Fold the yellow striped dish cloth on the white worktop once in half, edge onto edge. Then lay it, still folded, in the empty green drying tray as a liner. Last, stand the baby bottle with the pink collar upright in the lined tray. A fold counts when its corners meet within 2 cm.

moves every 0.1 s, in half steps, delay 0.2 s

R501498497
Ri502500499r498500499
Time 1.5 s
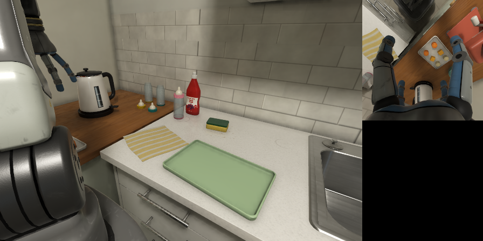C526 R407531369501600500416501554126t500427623i572500623m500572623r428500623e442472309

Ri509500496r491500496
Ri512500494r488500494
Ri520500488r480500488
hold
Ri512500491r488500491
hold
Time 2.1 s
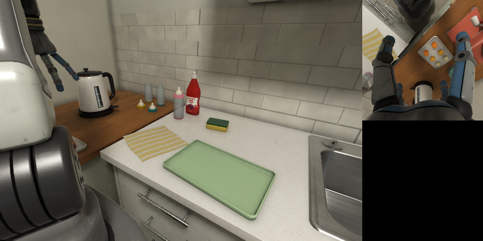C526 R406531369501600499416501554126t500427623i584500618m500572623r416500618e442472309

hold
R504500498t500501500m500499500
R520508504500504500500t500512500m500488500
R537518509500510500500
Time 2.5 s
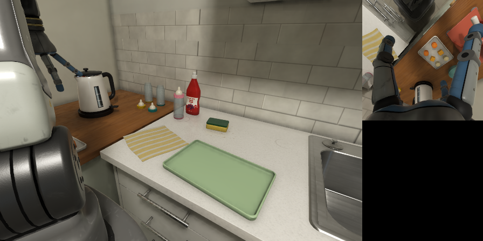C526 R406531369501600499416501554126t500427623i595500610m500572623r405500610e442472309

R546522514500512500500t500511499m500490499
R547524516501512502500t500507499m500490499
R547526516503512501500t500506500m500489500
R548524513502512499500t500505500m500488500
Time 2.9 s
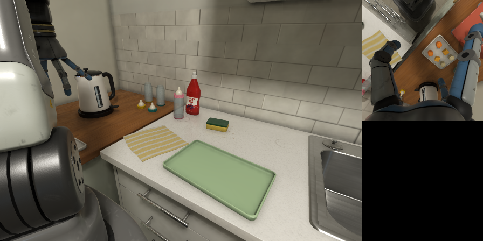C526 R413534371501600499419501559108t500439623i595500609m500561624r405500609e444472310

R548524513500512500500t500506500m500488500
R549524515500512500500t500507500m500488500
R549524515502512499500t500508500m500488500
R548526513502512499500t500508500m500488500
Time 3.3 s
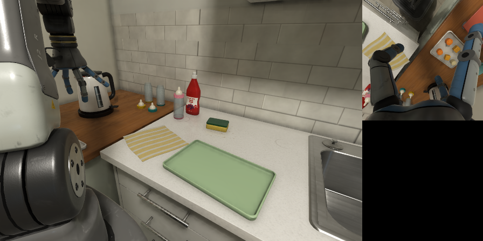C526 R423541375500600499425500566088t500446623i595500609m500548623r405500609e447472311

R546524514500512500500t500508500m500489500
R546524514500512500500t500507500m500495500
R546526514502512499500t500511500m500495500
R546528514502512499500t500512500
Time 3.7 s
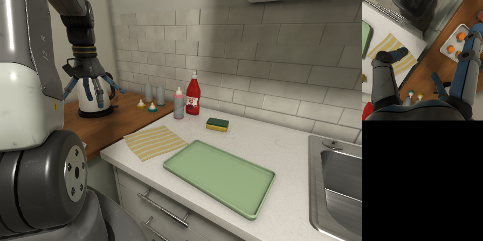C526 R434546379500600500431500573065t500456623i595500609m500535623r405500609e450473313

R543530513500512500500t500503499m500493498
R541534512500512500500t500512497i499500501m500480493r501500501
R537538509502508499500t500504499i501500499m500495498r499500499
R533542509502504499500t500513497i499500501m500487495r501500501
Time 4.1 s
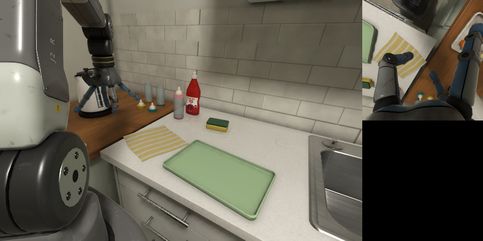C526 R444553382500600500438500579049t500467623i595500609m500530623r405500609e452474317

R527546507t500498502i501500499m500511504r499500499
R523548507
R520550506
R520548504i502500498r498500498
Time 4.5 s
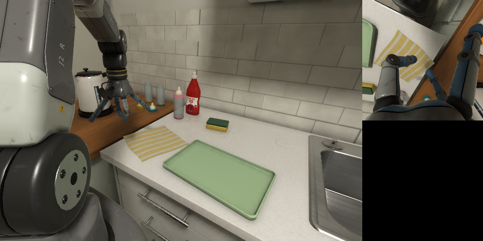C526 R451563385500600500441500581029t500476621i595500610m500518619r405500610e454477321

R517544503m500502500
R513536500
R508520498
hold
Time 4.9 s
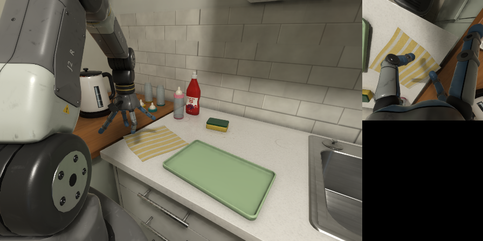C526 R455574386500600500441500581045t500471623i595500610m500529623r405500610e456481327

hold
hold
hold
hold
R500494496
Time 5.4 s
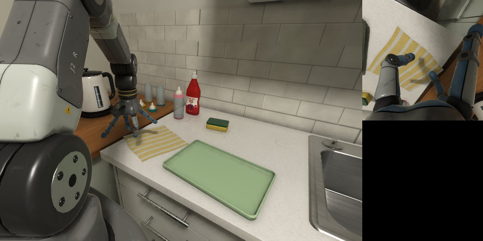C526 R456577387500600500441500581046t500470623i595500610m500530623r405500610e456482328

hold
hold
hold
R499520498
R496542500
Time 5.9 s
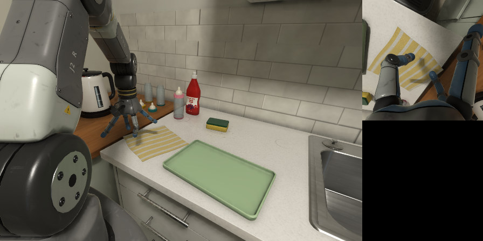C526 R456577386500600500441500581046t500470623i595500610m500530623r405500610e456481328

R495548498
R495544498
R497534497
R499526498
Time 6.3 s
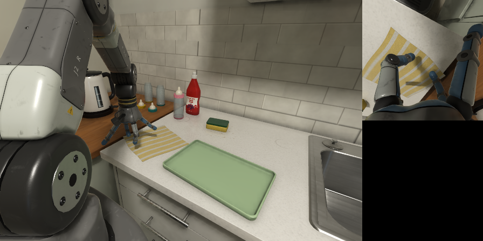C526 R455585387500600500441500581046t500470623i595500610m500530623r405500610e456484331

R501522497
R501520497
R500512496
hold
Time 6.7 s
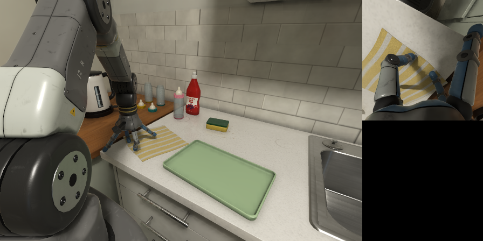C526 R454593386500600500441500581046t500470623i595500610m500530623r405500610e455488335

hold
Rt500505500m500495500
hold
Rt500505500
R499500498500500500500t500505500m500495500
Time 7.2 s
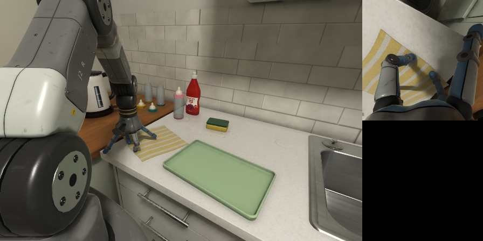C526 R454593386500600500441500581042t500473623i595500610m500528623r405500610e455488335

Rt500505500m500495500
Rt500505500m500495500
Rt500505500m500495500
Rt500504500m500495500
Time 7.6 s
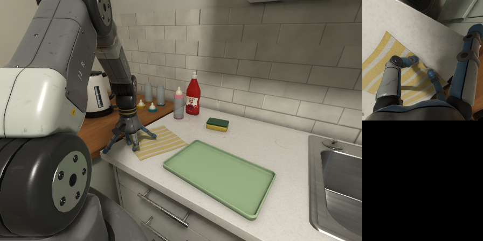C526 R454593386500600500441500581030t500479623i595500610m500523623r405500610e455488335

R501498497t500504500m500495500
Rt500504500m500495500
Rt500504500m500495500
Rt500504500m500495500
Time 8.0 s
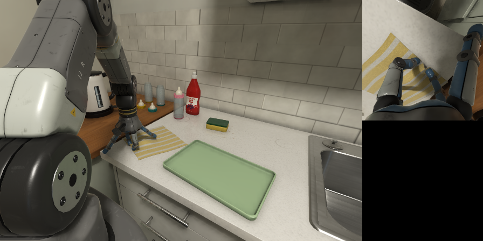C526 R454593386500600500441500581020t500484623i595500610m500517623r405500610e455488335

Rt500504500m500495500
Rt500504500m500495500
Rt500504500m500495500
Rt500505500m500495500
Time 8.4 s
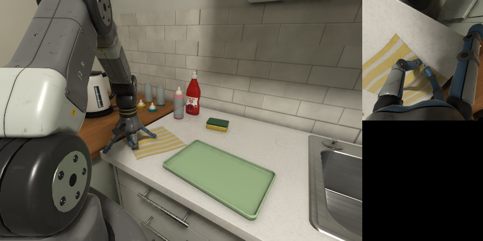C526 R454593386500600500441500581010t500489623i595500610m500512623r405500610e455488335

Rt500505500i501500499m500495500
R501500497t500505500m500495500r499500499
Rt500506499m500494500
Rt500504498m500494498
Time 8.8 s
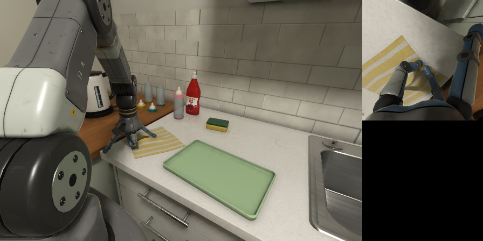C526 R454593386500600500441500581002t500493624i595500610m500508624r405500610e455488335

Rt500512493i500500499m500484491r501500500
Rt500519488i497500502m500476483r503500502
Rt500521486i495500504m500473480r505500504
Ri495500504m500474481r505500503
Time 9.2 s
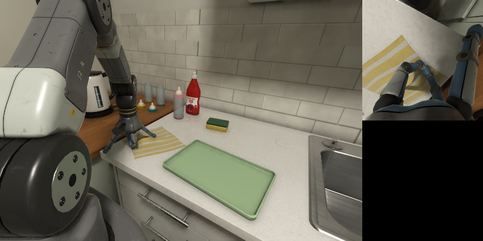C526 R454593387500600500441500581000t500493624i593500611m500506624r407500611e455488335

Rt500520487i497500502r503500502
Ri498500501r502500501
Ri498500501
Ri497500502r499500499
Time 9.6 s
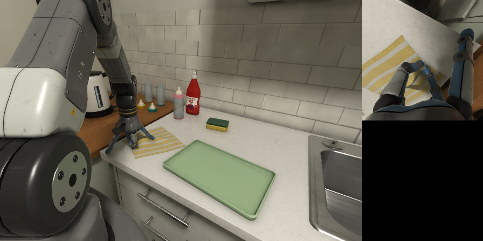C526 R454593387500600500441500581000t500493624i586500617m500506624r416500618e455488335

Ri495500503
hold
R501498497
R504478500496500506500i498500501
R507452501491500513500i498500501
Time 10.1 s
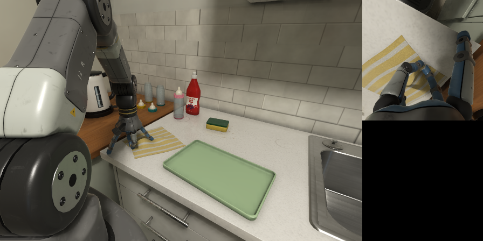C526 R454593387500600500441500581000t500493624i582500619m500506624r419500620e455488335

R510428502488500517500
R509416505487500519500i498500501
R509410505486500522500
R510410502484500523500
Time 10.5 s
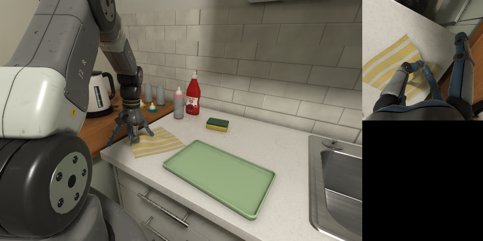C526 R455584387492600494441500581000t500494624i580500620m500506624r419500620e458486334

R510406502482500524500i499500500
R509404505481498526500
R508406503481498526500i499500500
R506414499481500526500i498500501
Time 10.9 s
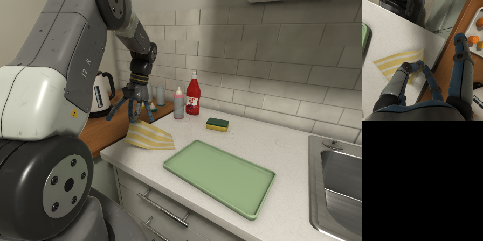C526 R457564388476595483442500581000t500494624i578500621m500506624r419500620e462486333

R499434494484504523500
R492452488489512518500i498500501
R488468483493532514500
R489480481497552512500
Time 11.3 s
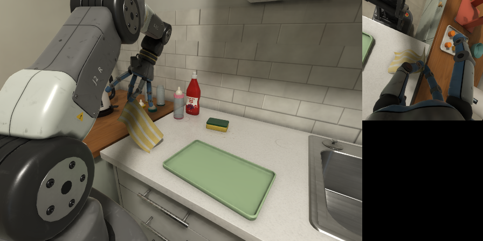C526 R458546389458586471442500582000t500494624i576500621m500506624r419500620e467492337

R486484480501560511500
R486486478501562511500
R481488478501562511500
R480490476501560511500
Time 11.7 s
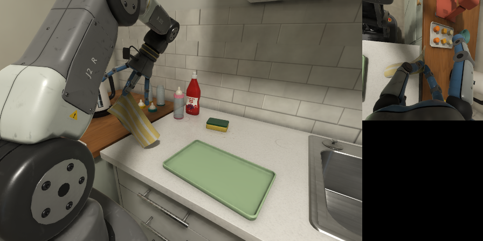C526 R454541386443581486473498596000t500494624i576500622m500506624r419500620e468483328

R479492474499560512500
R479492474499562512500
R479492474501560511500
R480492476500554509500
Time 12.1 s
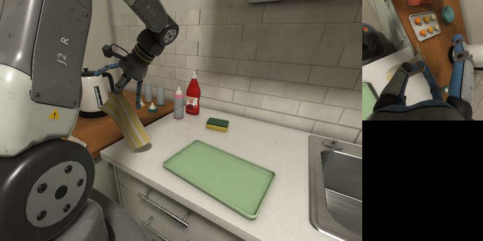C526 R450539382437576515520497598000t500494624i575500622m500506624r419500620e465472311

R488494483501532506500
R497496493501510502500
hold
hold
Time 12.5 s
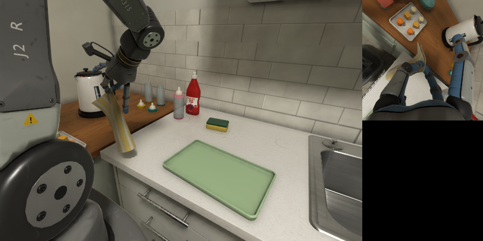C526 R446537378442572538554500584000t500495624i575500622m500506624r419500620e460467297

hold
Rm500473480
hold
hold
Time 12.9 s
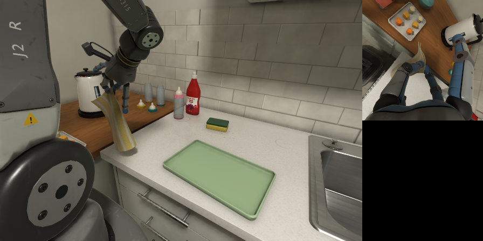C526 R446537379442572538555500584000t500495624i575500622m500507624r419500620e460467296

hold
hold
R501498497
hold
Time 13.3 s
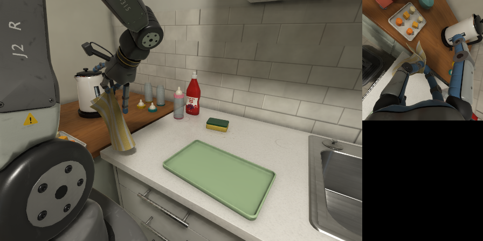C526 R446537379442572538555500584000t500495624i575500622m500507624r419500620e460467296

hold
hold
hold
hold
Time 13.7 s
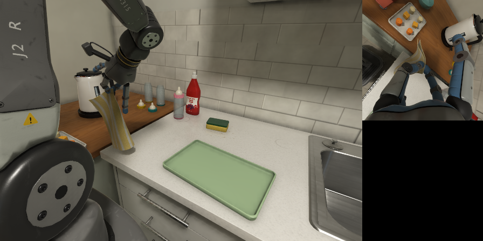C526 R446537379442572538555500584000t500495623i575500622m500507625r419500620e460467296

hold
hold
hold
hold
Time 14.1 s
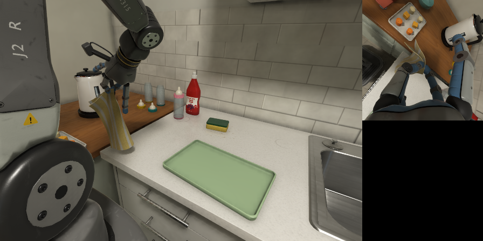C526 R446537379442572538555500584000t500495623i575500622m500507625r419500620e460467296

hold
hold
hold
hold
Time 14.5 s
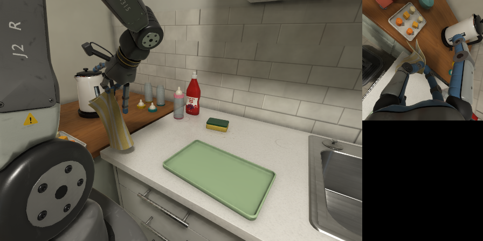C526 R446537379442572538555500584000t500495623i575500622m500507625r419500620e460467296

hold
hold
hold
hold
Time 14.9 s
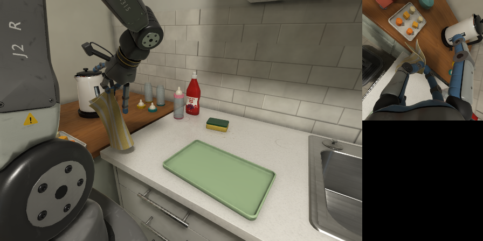C526 R446537379442572538555500584000t500495623i575500622m500507625r419500620e460467296

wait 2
R500520509495506504500
R500540524489514509500
R513548538485522511500
R529546548483526512500
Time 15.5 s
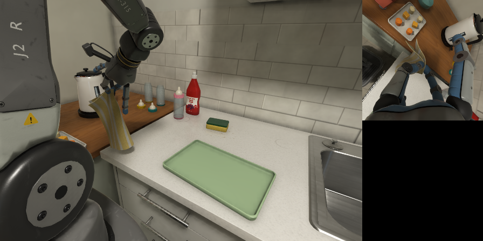C526 R446539379442572538556501583000t500495623i575500622m500507625r419500620e460468298

R538540555482530515500
R542532558479532516500
R545526559479532516500
R545524559481530515500
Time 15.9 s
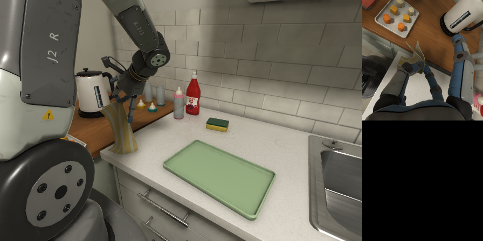C526 R450550390442571540569517570000t500495623i575500622m500507625r419500620e465472311

R546524558482530515500
R550526556480532514500
R553532548479534516500
R554536541479536516500
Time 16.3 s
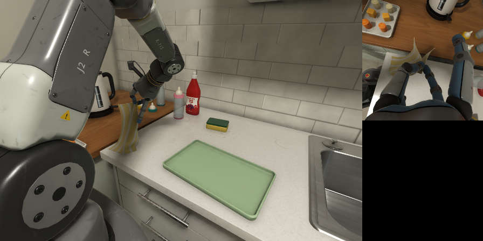C526 R460556404443571541580536548000t500495623i575500622m500507625r419500620e471480324

R556540536477538517500
R557542529476538520500
R553542520478536519500
R550540512479534516500
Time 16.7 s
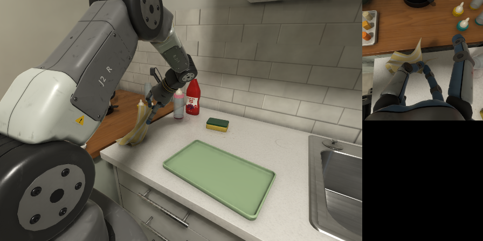C526 R472565414446572543583552518000t500495623i575500622m500507625r419500620e478491333

R547536507480532514500
R547534503480532514500
R547534498481530515500
R546534494482528515500
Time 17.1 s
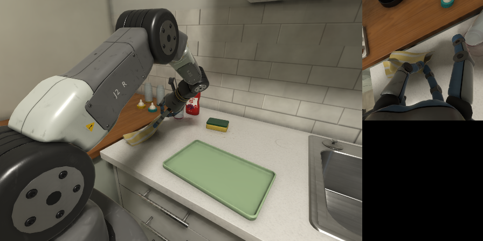C526 R483574418448573545576563487000t500495623i575500622m500507625r419500620e484500338

R545536493483528512500
R546534490483526512500
R539528489487520510500
R532524488490514507500
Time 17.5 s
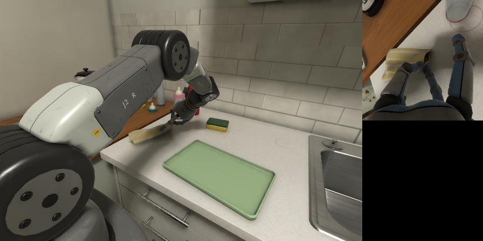C526 R493583417450574546563567461000t500495623i575500622m500507625r419500620e490508339

R517512490495508502500
R505502496
hold
hold
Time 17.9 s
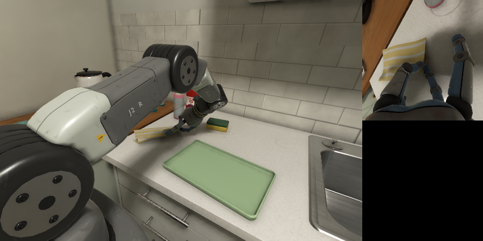C526 R500588415451574545555567449000t500495623i575500622m500507625r419500620e493513339

hold
R485476491507488492500
R471454485515472484500
R459438482519462480500
